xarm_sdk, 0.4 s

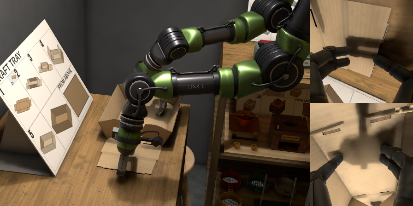R 533 7 840, 1 8 -100, -98 20 1, 73, tips 0 -46 145, 12 44 146, -12 44 146. L 555 294 832, 12 -36 -93, 7 93 -35, 41, tips 0 30 129, 12 -28 131, -12 -28 131. Camera 405 1418 1642, 6 -87 -48, -99 -10 6
right.set_servo_cartesian([533.5, 6.5, 839.5, 179.4, 4.4, -101.7])
right.set_gripper_position(493)
right.move_thumb(0.0, -45.9, 145.3)
right.move_index(11.5, 44.4, 146.0)
right.move_middle(-11.5, 44.2, 146.2)
left.set_servo_cartesian([555.5, 294.0, 831.6, -159.2, 7.6, 178.8])
left.set_gripper_position(273)
left.move_thumb(0.0, 29.6, 129.0)
left.move_index(11.5, -28.1, 130.8)
left.move_middle(-11.5, -27.9, 130.6)

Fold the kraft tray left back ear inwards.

right.set_servo_cartesian([532.3, 5.8, 828.4, 179.7, 4.8, -101.9])
right.set_gripper_position(487)
right.move_thumb(0.0, -47.7, 145.4)
right.move_index(11.5, 39.4, 148.2)
right.move_middle(-11.5, 44.5, 146.2)
left.set_servo_cartesian([555.0, 288.2, 836.6, -158.8, 7.4, 178.8])
left.set_gripper_position(267)
left.move_thumb(0.0, 28.8, 129.7)
left.move_index(11.5, -28.3, 130.4)
left.move_middle(-11.5, -28.1, 130.5)
